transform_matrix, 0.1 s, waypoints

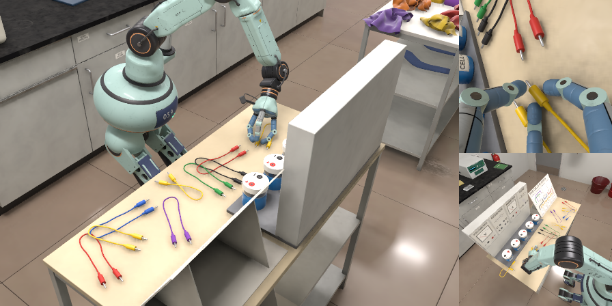R 468 -76 18, 13 -74 -66, -12 65 -75, 23, tips 0 -20 147, 18 8 146, -17 8 146. Base. Camera 1004 -1303 984, -37 70 -61, 88 48 2
matrix: -0.984 -0.117 0.134 0.468 -0.177 0.652 -0.737 -0.076 -0.001 -0.749 -0.663 0.018; gripper: 0.023; thumb: 0.000 -0.020 0.147; index: 0.018 0.008 0.146; middle: -0.017 0.008 0.146
base: 0.000 0.000 0.000

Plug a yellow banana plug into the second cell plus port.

matrix: -0.983 -0.125 0.138 0.468 -0.186 0.654 -0.734 -0.077 0.001 -0.746 -0.665 0.017; gripper: 0.022; thumb: 0.000 -0.016 0.147; index: 0.015 0.009 0.147; middle: -0.015 0.009 0.147
base: -0.001 0.000 0.000
